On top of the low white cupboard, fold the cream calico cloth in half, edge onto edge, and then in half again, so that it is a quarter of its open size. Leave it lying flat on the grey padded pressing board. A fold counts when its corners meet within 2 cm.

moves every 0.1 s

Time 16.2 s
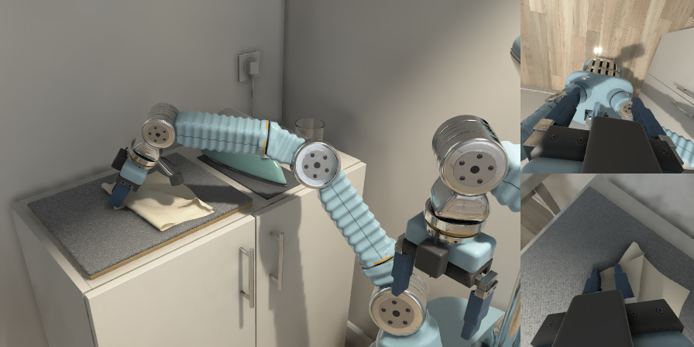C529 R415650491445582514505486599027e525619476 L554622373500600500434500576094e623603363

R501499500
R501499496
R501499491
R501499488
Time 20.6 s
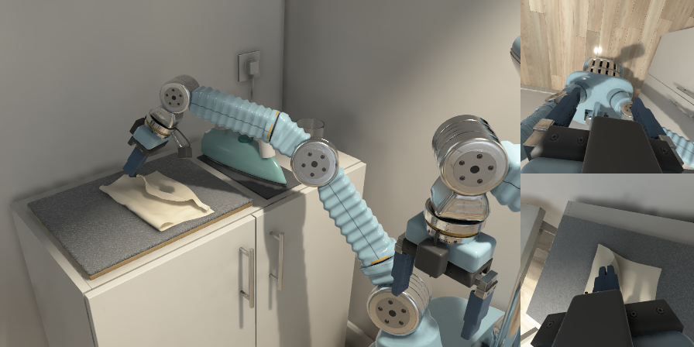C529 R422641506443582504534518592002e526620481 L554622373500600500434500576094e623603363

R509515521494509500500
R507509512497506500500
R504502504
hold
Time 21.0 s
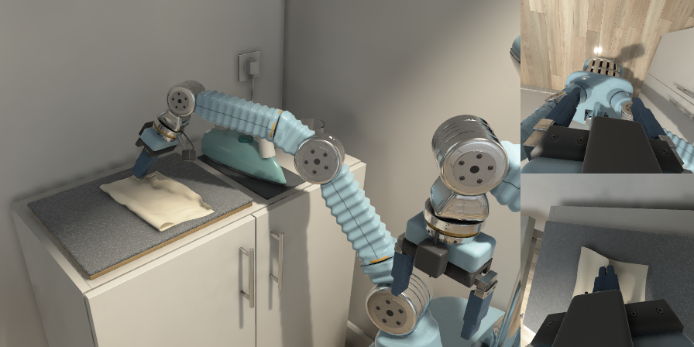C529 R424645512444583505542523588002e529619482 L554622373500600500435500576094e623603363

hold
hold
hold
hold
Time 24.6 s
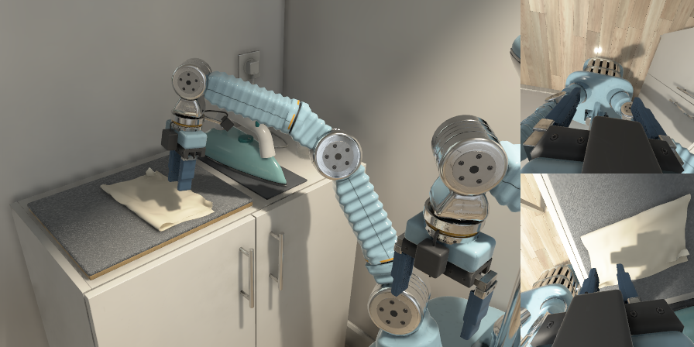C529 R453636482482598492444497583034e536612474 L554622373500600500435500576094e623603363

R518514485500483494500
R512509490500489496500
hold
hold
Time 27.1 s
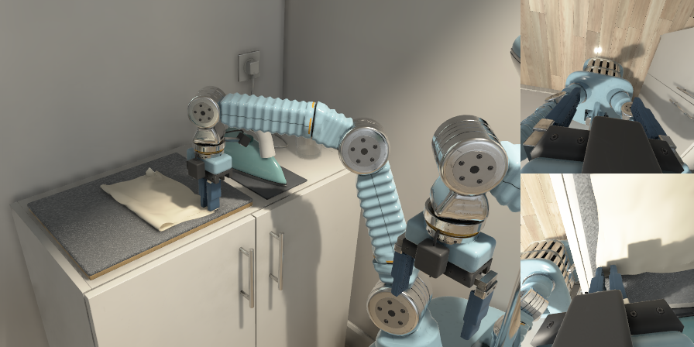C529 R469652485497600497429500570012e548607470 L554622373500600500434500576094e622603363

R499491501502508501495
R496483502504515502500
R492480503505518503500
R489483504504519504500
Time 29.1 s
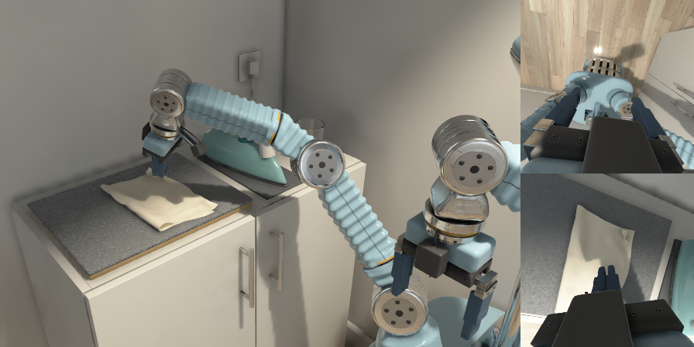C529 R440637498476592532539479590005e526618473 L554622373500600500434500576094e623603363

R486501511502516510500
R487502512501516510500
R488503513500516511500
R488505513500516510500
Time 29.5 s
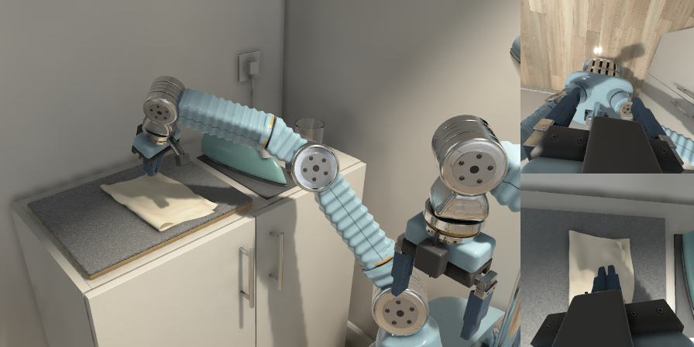C529 R433639504472587540563486576005e523619473 L554622373500600500435500576094e623603363

R489507515500517509500
R491509515499517509500
R494511515499517509500
R496511514499516508500
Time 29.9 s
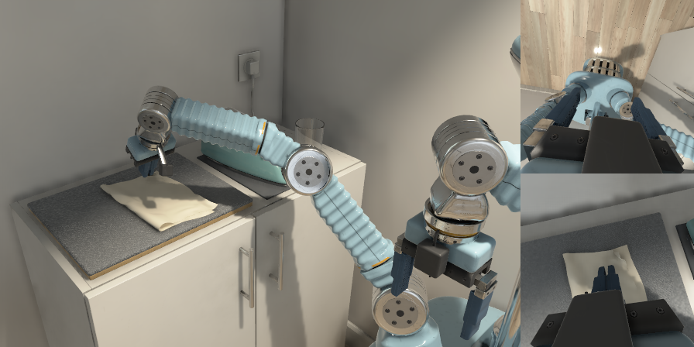C529 R429644510471584546581496558005e521621474 L554622373500600500435500576094e623603363

R498507509499510506500
hold
hold
hold
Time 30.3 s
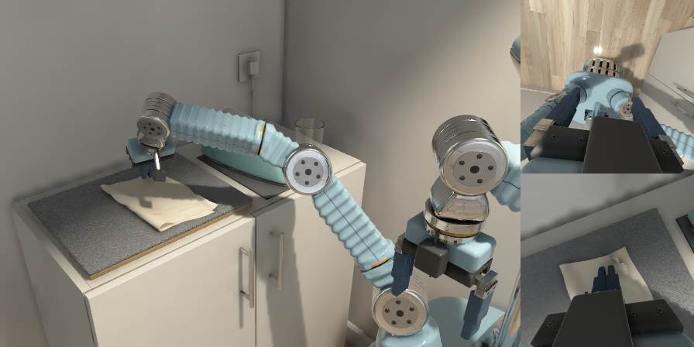C529 R428646512471583548586500551005e521621474 L554622373500600500434500576094e623603363

R501499501
R502504504
R502508508501500500500
R502508513
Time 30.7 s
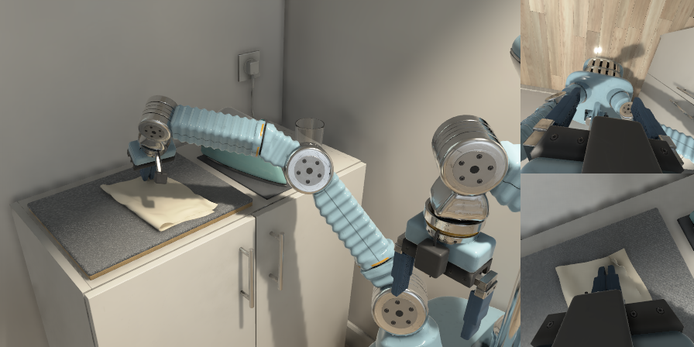C529 R429648514471583548586500551005e522621475 L554622373500600500435500576094e623603363

R503504515
R504502516
R503501516
R503502514
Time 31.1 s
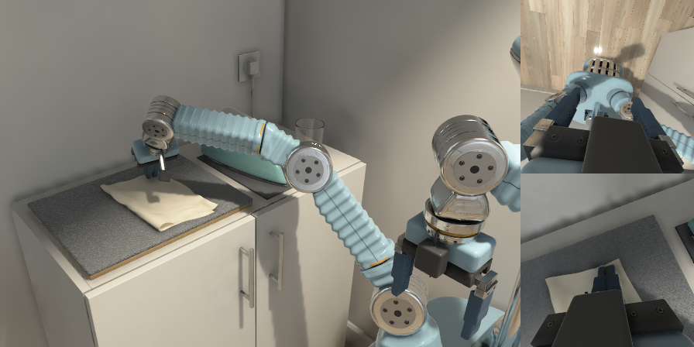C529 R429650520471583548586500551005e522621477 L554622373500600500435500576094e623603363

R502503511
R502502505
R501502502
hold
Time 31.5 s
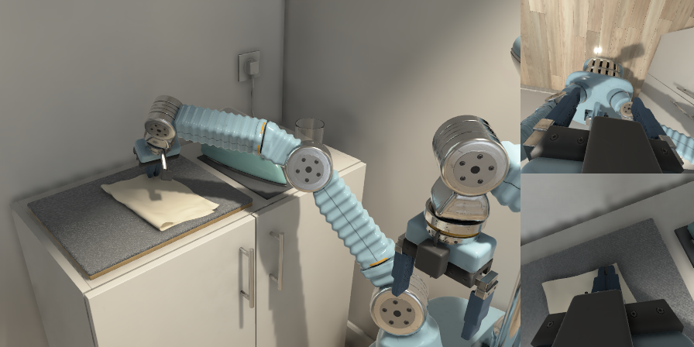C529 R430651523471582548586500551005e523621477 L554622373500600500434500576094e623603363

R501502501500500499500
hold
hold
R501501501
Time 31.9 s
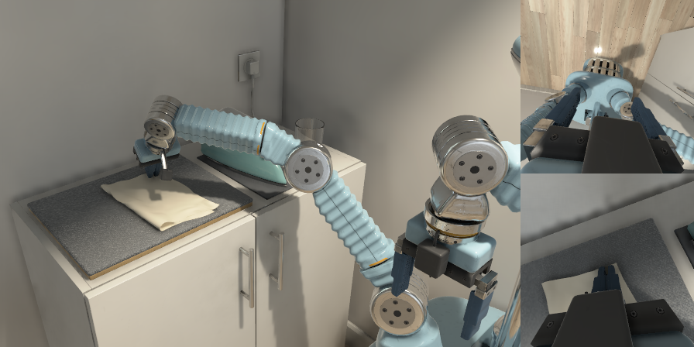C529 R430651523471583548586500551005e522622477 L554622373500600500435500576094e622603363

hold
hold
R502491499500494497529
R503484497501487493500
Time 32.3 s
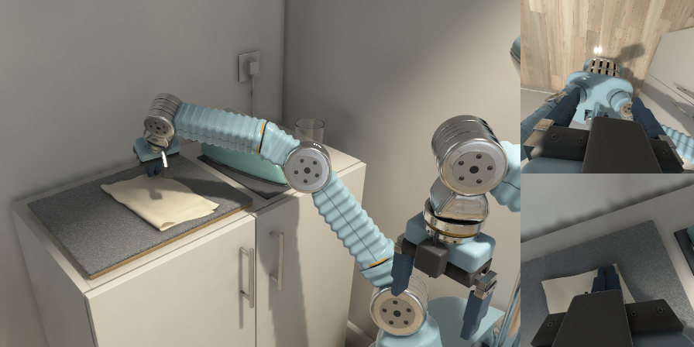C529 R430650523471583548584499554006e522622477 L554622373500600500435500576094e622603363

R505479493502483493500
R507480488502482494500
R509480485502482494500
R509483484501482493500
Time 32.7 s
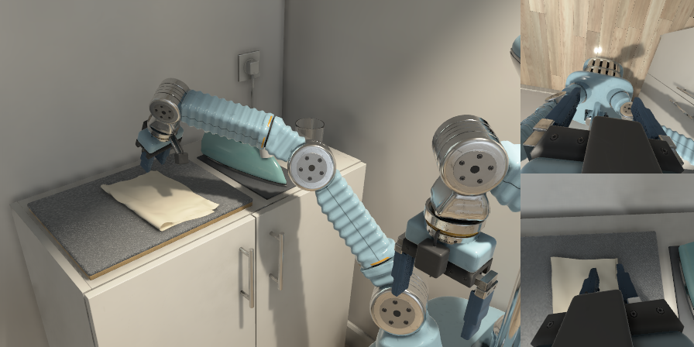C529 R432642518468585542566488575034e524621477 L554622373500600500434500576094e623603363

R510486483501483493500
R511489483500483493500
R511490482500483493500
R511491482500483493500
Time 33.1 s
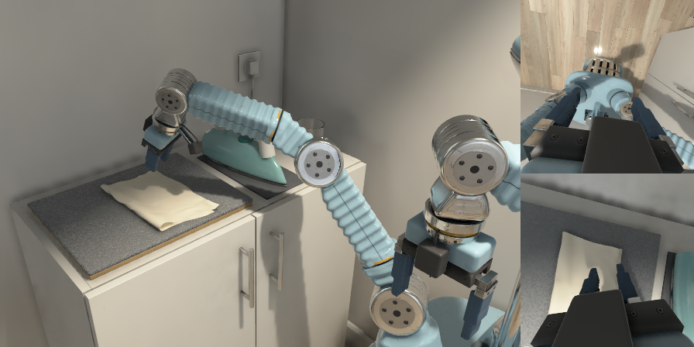C529 R436638511467588534544482588034e527618476 L554622373500600500434500576094e623603363

R512492481500482492500
R512493481499483492500
R512494481499483492500
R512495481499483493500
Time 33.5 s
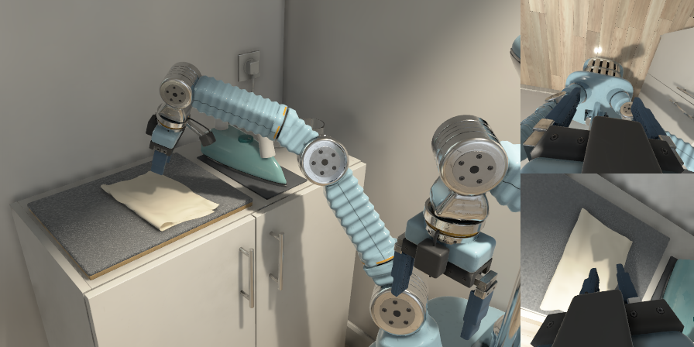C529 R440636503470592526519479596034e529616475 L554622373500600500435500576094e623603363

R512496481498482493500
R513496482498483493500
R513497482498483493500
R513498481498483493500
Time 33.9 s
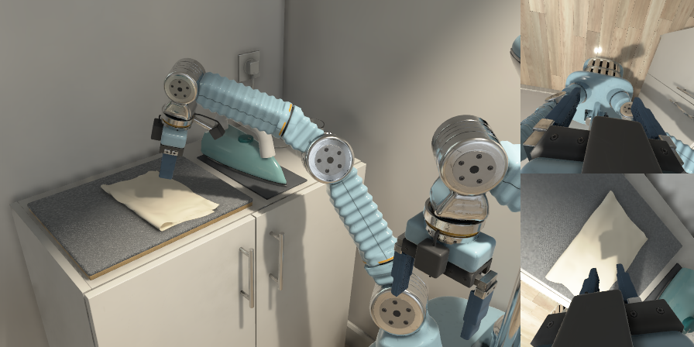C529 R445635495474595516493481598034e531615474 L554622373500600500435500576094e623603363

R512499482497483492500
R512500482496483492500
R513501483496483493500
R514501483496483493500
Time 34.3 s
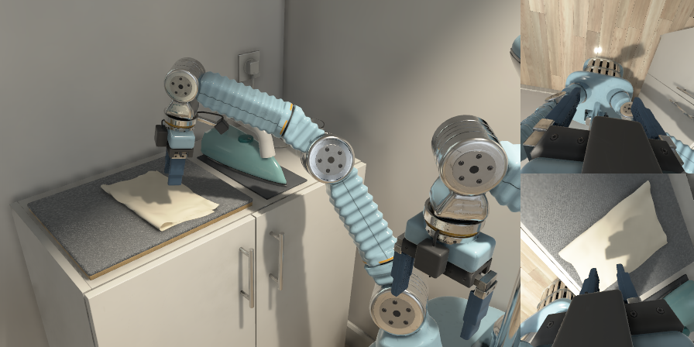C529 R449636488481598506468488594034e531615474 L554622373500600500435500576094e623603363

R514502483496483493500
R514503483496482494500
R514505483496482496500
R515506484495482497500
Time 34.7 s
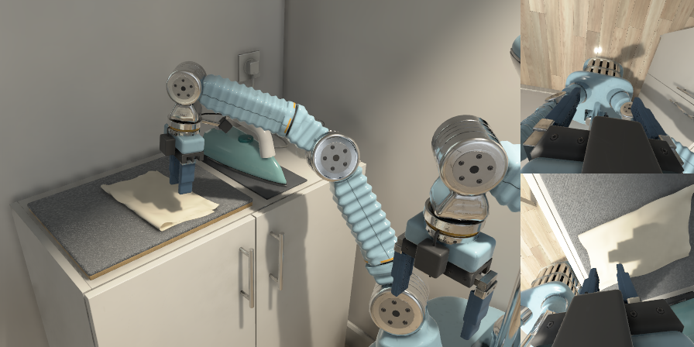C529 R454638481488599497444496583034e533614474 L554622373500600500435500576094e623603363

R515509485495482498500
R514509488496483499500
R509506493498489500500
R504501497499496500500
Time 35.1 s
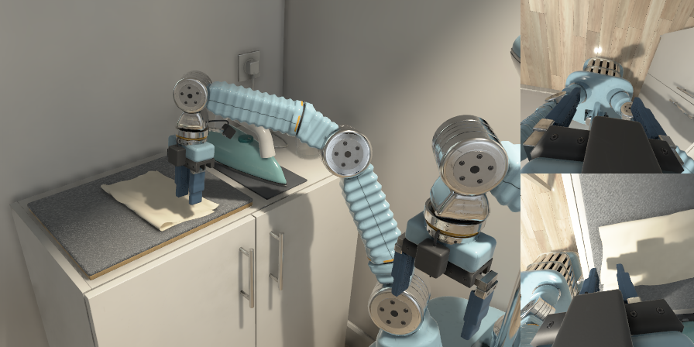C529 R459642477490599491430500571034e539610473 L554622373500600500434500576094e623603363

hold
hold
R501500500
R503510502498500498500
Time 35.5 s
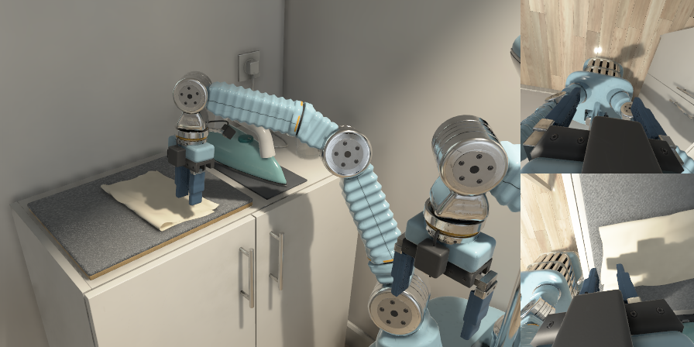C529 R459643477491599490429500571034e539610473 L554622373500600500435500576094e623603363

R504521504496500497500
R504523504496499496500
R503517502496499496500
R502509501
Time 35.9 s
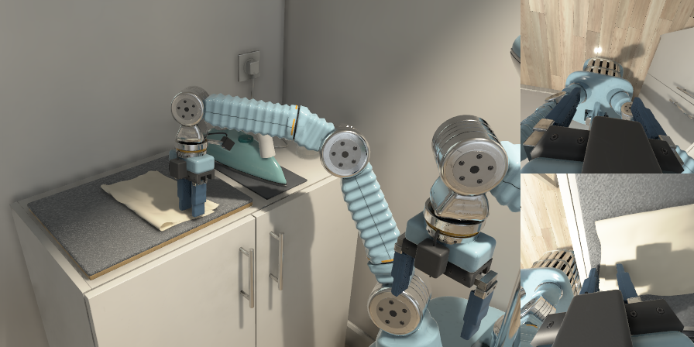C529 R460651478496599485429508570034e539611474 L554622373500600500435500576094e623603363

R502503500
R502500500
R501499500
R498499497
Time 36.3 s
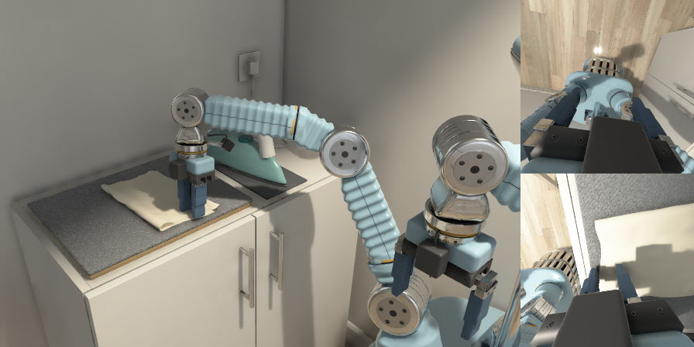C529 R460652478496599484429509570034e539611474 L554622373500600500435500576094e623603363

R496499494
R496499495
hold
R500499499
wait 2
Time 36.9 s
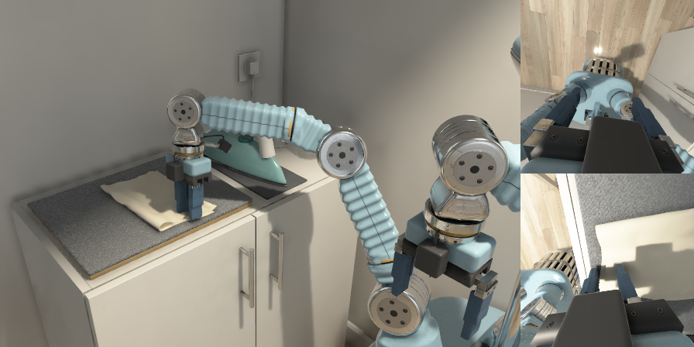C529 R458652477497599484429509570034e537612474 L554622373500600500435500576094e622603363

R500500499502500503500
R500502500506500507500
R500502500507500508500
R501500500505500505500
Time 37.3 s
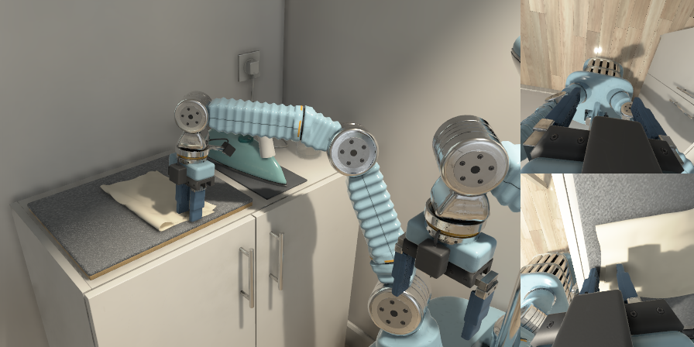C529 R458652477489599492429498570034e542609472 L554622373500600500434500576094e622603363

hold
R500500500500500501500
R500501501
hold
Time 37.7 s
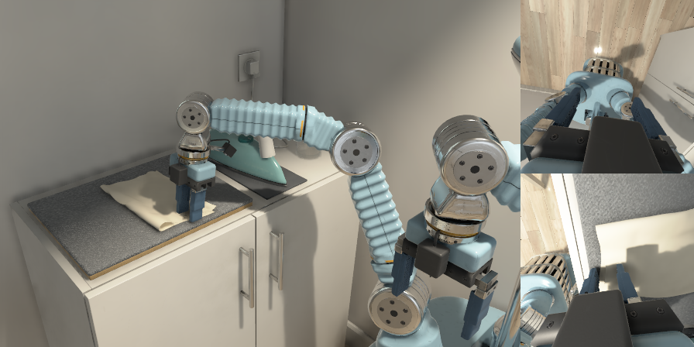C529 R458652477488599492429497570034e543608472 L554622373500600500435500576094e622603363

R499501502500500500495
R498501503
R498501503500500500495
R498501503
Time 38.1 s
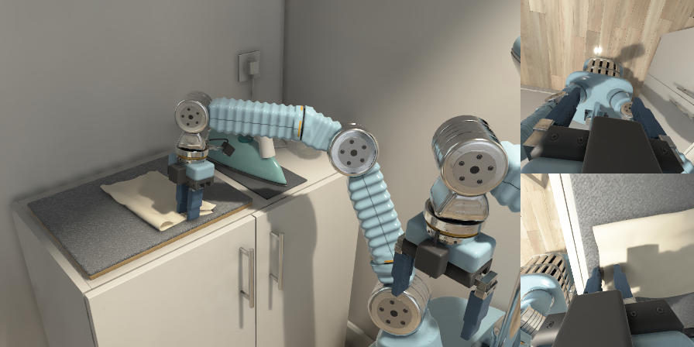C529 R457652477488599492429497570024e542609472 L554622373500600500435500576094e622603363

R498501502500500501496
R498501503
R498501502500500500495
R498501503
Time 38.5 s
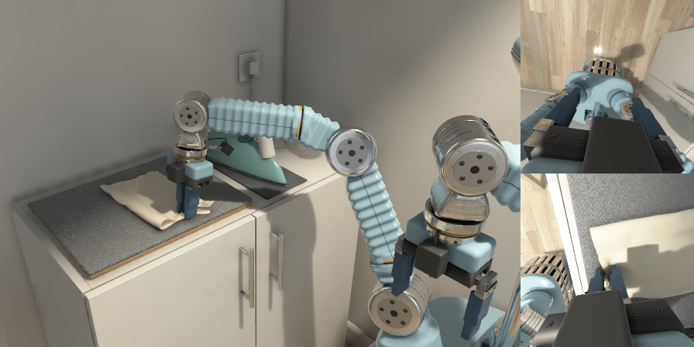C529 R456652478488599492429497570015e541609472 L554622373500600500435500576094e622603363

R498501503500500500496
R497501504
R497501503500500501494
R498501503500500501494
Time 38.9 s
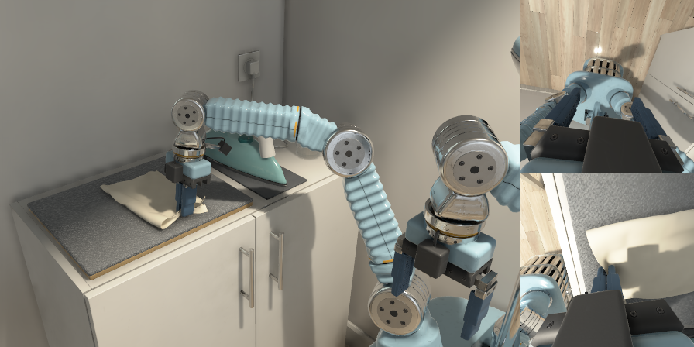C529 R455652479488599492429497570006e540610473 L554622373500600500435500576094e622603363

R499501502
hold
hold
hold
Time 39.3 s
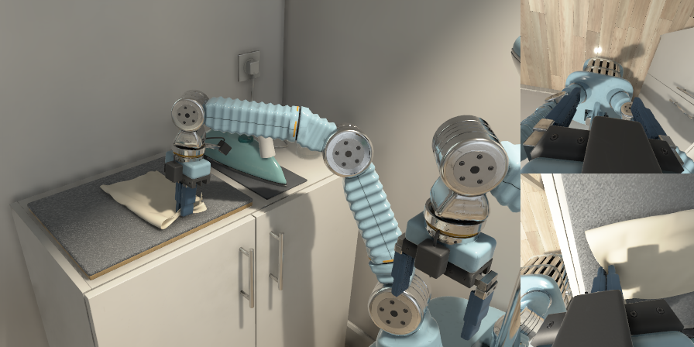C529 R455652479488599492429497570006e540610473 L554622373500600500435500576094e622603363

hold
hold
hold
hold
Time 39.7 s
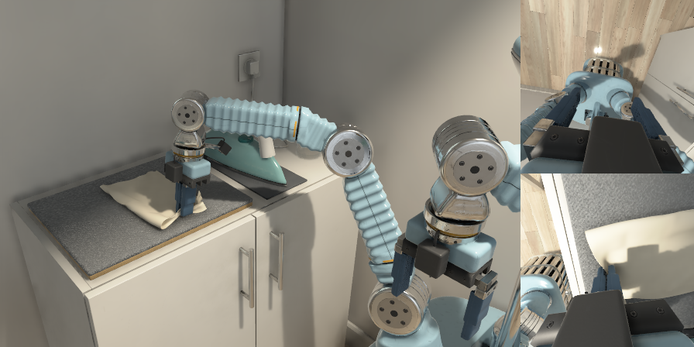C529 R455652479488599492429497570006e540610473 L554622373500600500435500576094e622603363

hold
hold
hold
R501496501
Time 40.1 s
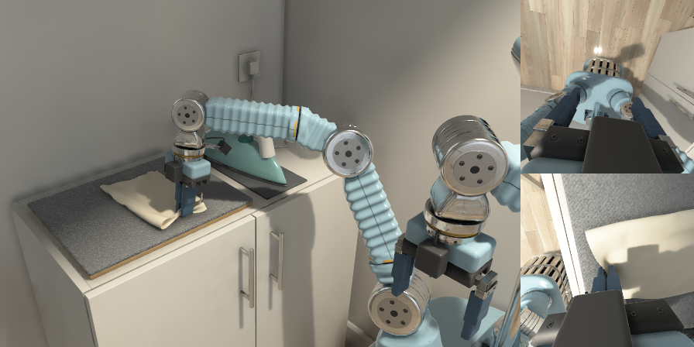C529 R455652479488599492429497570006e540610473 L554622373500600500435500576094e622603363

R498487503501500502500
R495477507501500505490
R492468512501499508500
R488466518501499509500
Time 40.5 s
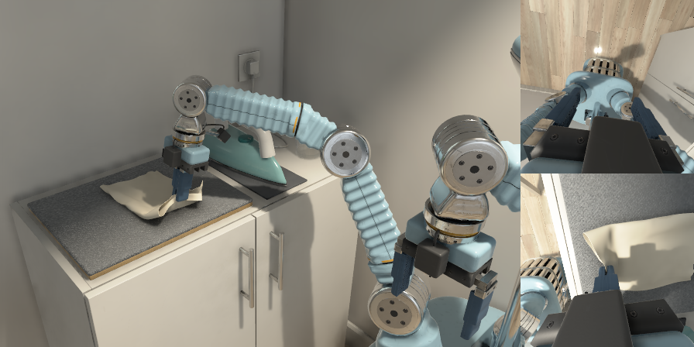C529 R453645482482598493429492570002e539611473 L554622373500600500435500576094e622603363

R482471525502499509500
R478479530502499510500
R475490534503499511500
R475499534504500512500
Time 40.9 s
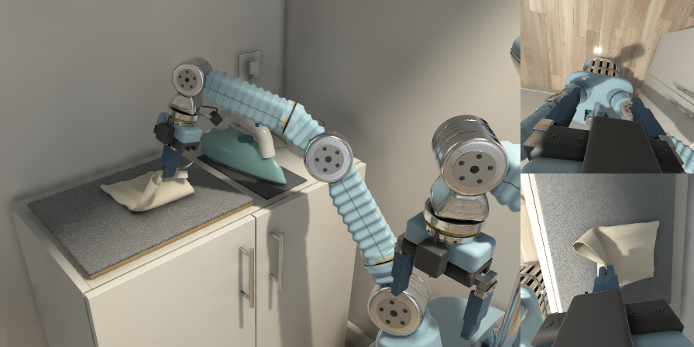C529 R445636494469595495430481568002e532615477 L554622373500600500435500576094e623603363

R475509533503500511500
R477515530502499509500
R480519525501499507500
R484520520501500505500
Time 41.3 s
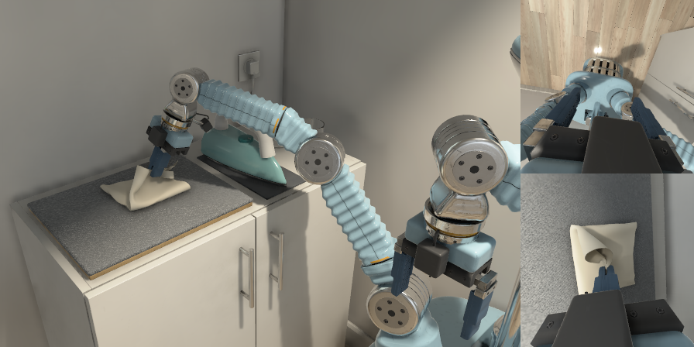C529 R434644507457590497432470567002e529619481 L554622373500600500435500576094e623603363

R489518514501500505500
R492515509501500504500
R497508505501500503500
hold
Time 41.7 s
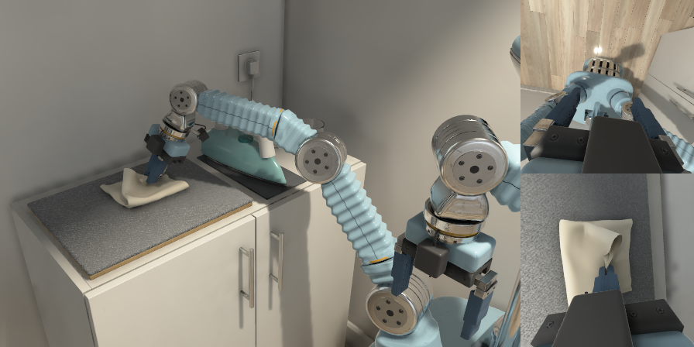C529 R431649510454589498433466567002e530619482 L554622373500600500435500576094e623603363

hold
hold
hold
hold
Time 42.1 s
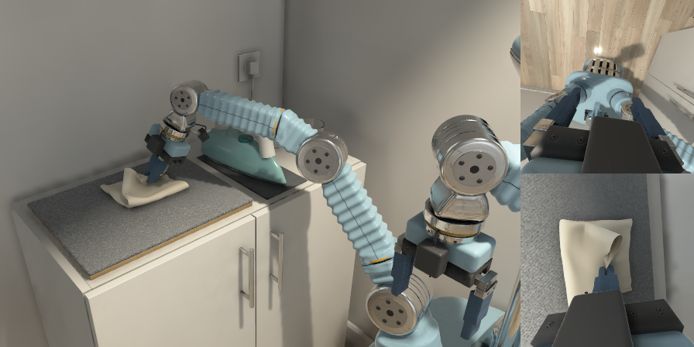C529 R431649510453588499434466567002e530619482 L554622373500600500435500576094e623603363

R498495503
R496493505501499501518
R494492507501499502500
R493490507502500504530
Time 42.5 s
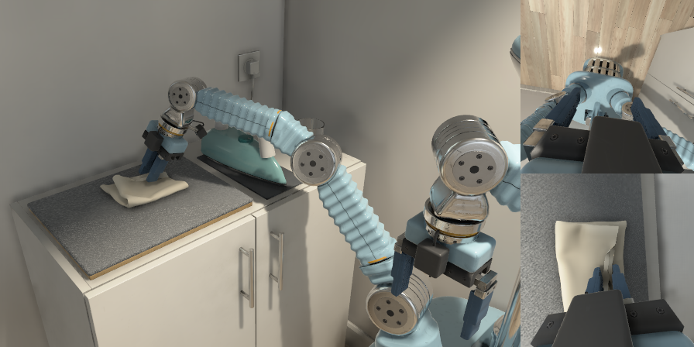C529 R429647512452588499433464566027e527621483 L554622373500600500435500576094e623603363

R495488505502500504500
R499486502502501504540
R502480500503502505540
R504473498505504505500
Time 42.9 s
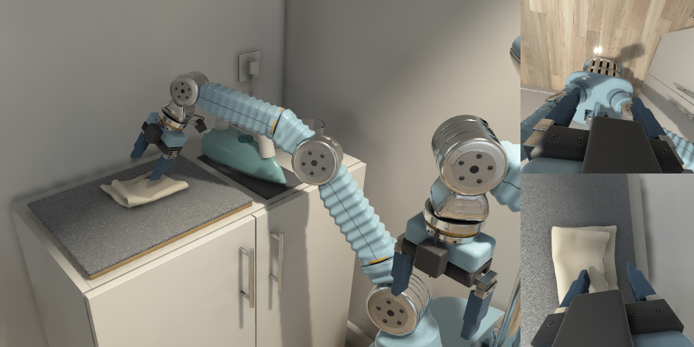C529 R428642513447585502436459565068e528620482 L554622373500600500435500576094e623603363

R511468493505506503500
R518469486503508500500
R525475481501509495500
R525484479500508492500
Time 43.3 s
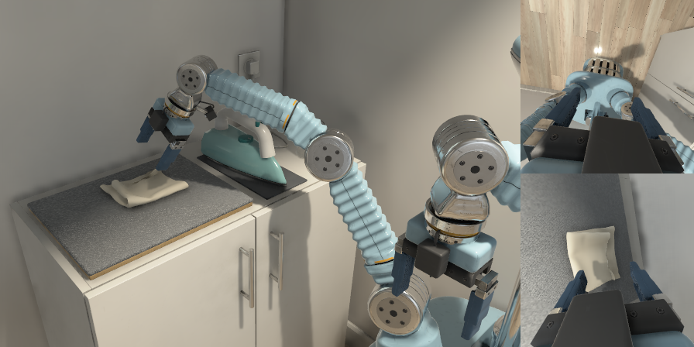C529 R434631508448585512443456569080e533615477 L554622373500600500434500576094e623603363

R517492486499506494500
hold
R503499500500500499500
hold
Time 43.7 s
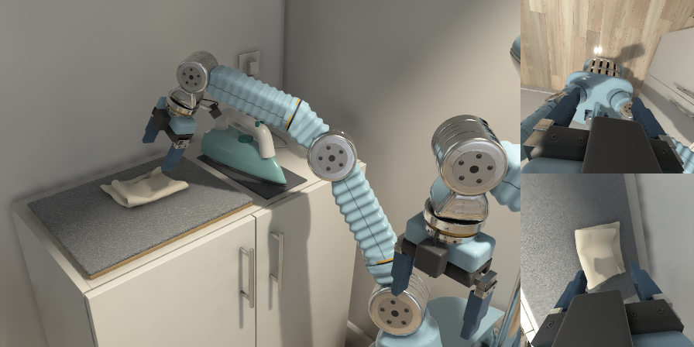C529 R438630505454587514444459572080e534614476 L554622373500600500435500576094e623603363

hold
R502506503503500498460
R502513506506500496460
R502516509508500496460
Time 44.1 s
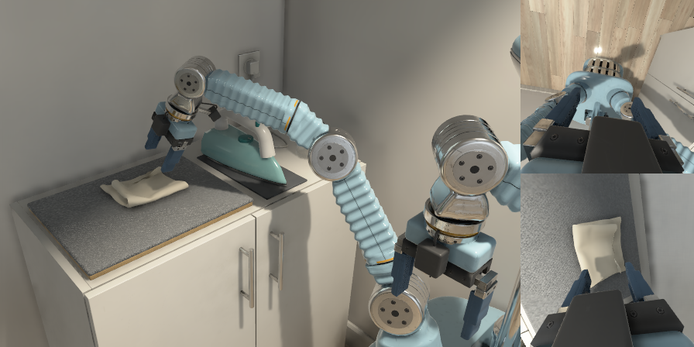C529 R438633506456588517443458571064e534614476 L554622373500600500434500576094e623603363

R501514510509500496460
R500513511509500496460
R499513512508500495470
R498513512508500495500
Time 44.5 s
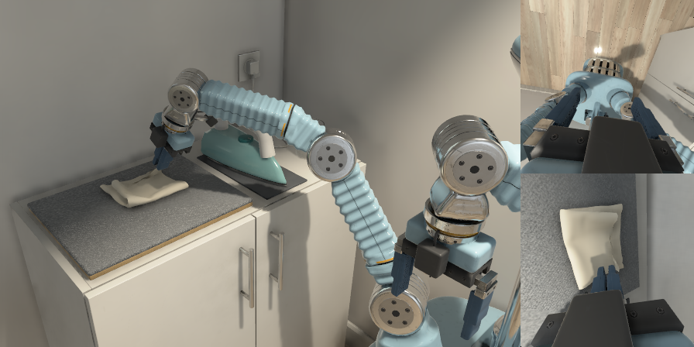C529 R438640511463588529440453565001e534614475 L554622373500600500435500576094e623603363

R497511512507500496500
R498506507505500497500
hold
hold
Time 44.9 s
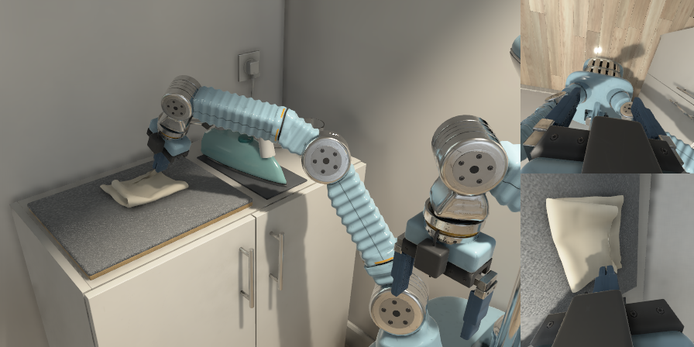C529 R437643514466588534438452562001e531615476 L554622373500600500435500576094e623603363

hold
R499502504
R495510510
R493516514500500501500
R493515513
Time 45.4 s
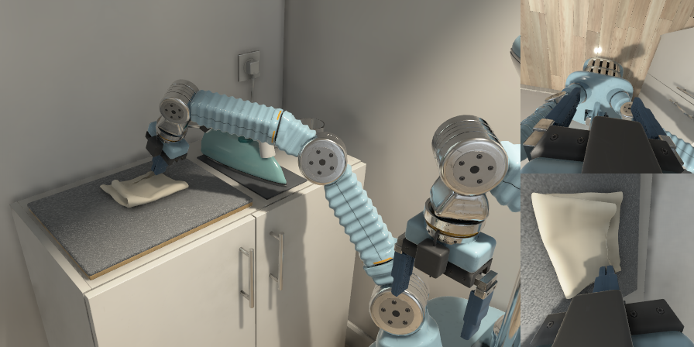C529 R435647517466588534438452562001e530617477 L554622373500600500435500576094e623603363

R495510511
R496508509
R498506507
R500503505
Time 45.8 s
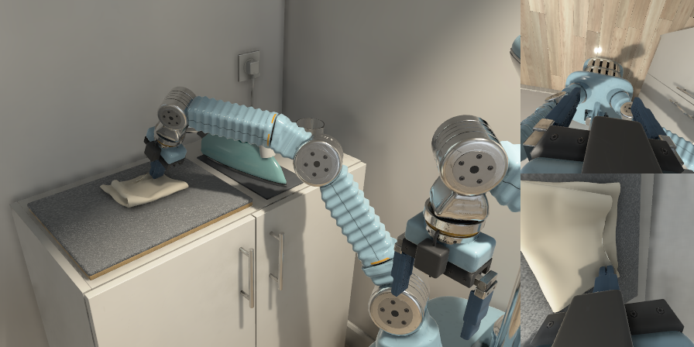C529 R433651521465587534438451562001e528618478 L554622373500600500435500576094e623603363

R500503503
hold
R500502502
hold
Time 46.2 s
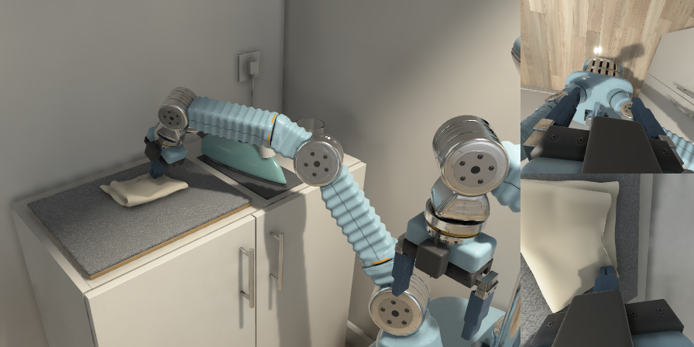C529 R433651521465587534438451562001e528619479 L554622373500600500434500576094e622603363

hold
hold
hold
hold
